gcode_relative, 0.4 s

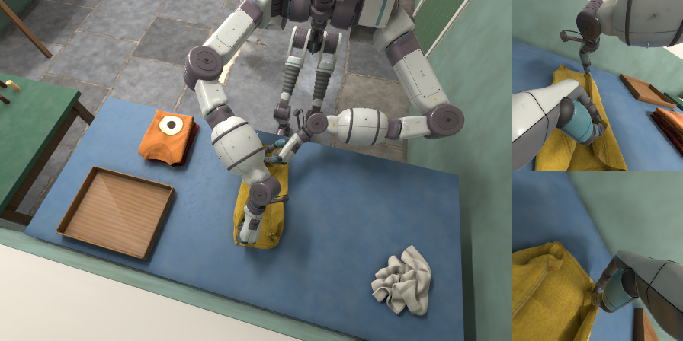R 967 -107 43, 1 -45 -90, 99 13 -5, 0, tips 22 48 153, 25 68 155, 9 56 79. L 634 -96 62, 8 -81 -58, -100 -10 0, 0, tips 22 -46 152, 25 -68 153, 9 -56 79. Base. Camera 1121 14 1053, -38 -12 -92, -25 97 -2

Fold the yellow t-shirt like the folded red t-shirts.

T1 G91 G1 X-1.1 Y7.8 Z-9.0 A-4.4 B-0.4 C0.0 S0.0
T2 G91 G1 X-0.7 Y2.7 Z-15.7 A-3.7 B-0.2 C0.0 S0.0
